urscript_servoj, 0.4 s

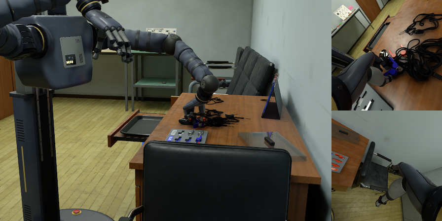R joints 113 63 -83 123 -98 90 -120, 471 -236 1116, 0 0 -100, 100 0 0, 96, tips 15 -12 123, 21 106 124, 4 106 125, -13 107 122, -28 104 102. L joints 85 34 -113 69 98 -102 -164, 509 327 782, 4 12 -99, 93 -37 0, 9, tips 15 -30 125, 15 -64 125, 7 -44 74, -10 -40 66, -21 -39 60. Torso joints 641. Base. Camera 1122 -1148 1234, -45 86 -24, 89 46 1
servoj([1.9804, 1.0918, -1.4403, 2.1397, -1.7045, 1.5627, -2.0999]) # right
rq_move(0) # right
set_thumb([0.015, -0.012, 0.123]) # right
set_index([0.021, 0.106, 0.124]) # right
set_middle([0.004, 0.106, 0.125]) # right
set_ring([-0.013, 0.107, 0.122]) # right
set_little([-0.028, 0.104, 0.102]) # right
servoj([1.4796, 0.5943, -1.9789, 1.2117, 1.7040, -1.7747, -2.8698]) # left
rq_move(230) # left
set_thumb([0.015, -0.030, 0.125]) # left
set_index([0.015, -0.064, 0.125]) # left
set_middle([0.007, -0.044, 0.074]) # left
set_ring([-0.010, -0.040, 0.066]) # left
set_little([-0.021, -0.039, 0.060]) # left
set_torso([0.641])
set_base([0.000, 0.000, 0.0000])

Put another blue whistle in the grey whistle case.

rq_move(255) # left
set_thumb([0.015, -0.037, 0.124]) # left
set_index([0.016, -0.059, 0.125]) # left
set_middle([0.006, -0.044, 0.075]) # left
set_base([0.000, 0.000, 0.0002])
